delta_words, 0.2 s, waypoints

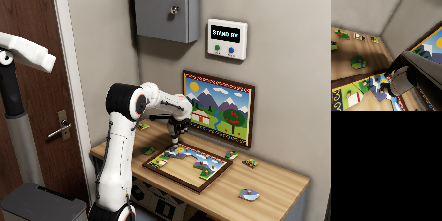R 2 878 1436, 0 100 5, -2 -5 100, 11, tips 21 44 177, 22 89 179, 9 63 100, -14 58 91, -31 56 80. Base. Camera 952, -2 45 90, 100 5 0

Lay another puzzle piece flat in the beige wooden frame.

R left 51 up 10 away 86 ccw 1t500500500i500500500m499500504r500500503l501500504 B500500500
